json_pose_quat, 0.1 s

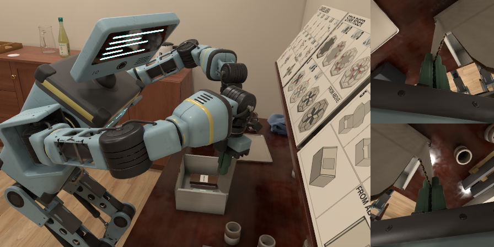R 577 -160 192, -9 -1 -100, 78 -62 -7, 2. L 548 111 192, -9 -1 -100, -62 -78 6, 2. Base. Camera 609 -873 669, -18 88 -43, 98 22 4
{"right": {"position": [0.577, -0.160, 0.192], "rotation": [0.015, -0.898, -0.437, 0.045], "gripper": 0.002}, "left": {"position": [0.548, 0.111, 0.192], "rotation": [0.019, 0.942, -0.332, -0.041], "gripper": 0.002}, "base": [0.000, 0.000, 0.000]}

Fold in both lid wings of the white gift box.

{"right": {"position": [0.571, -0.154, 0.191], "rotation": [0.014, -0.924, -0.379, 0.042], "gripper": 0.000}, "left": {"position": [0.543, 0.104, 0.192], "rotation": [0.017, 0.961, -0.273, -0.040], "gripper": 0.001}}
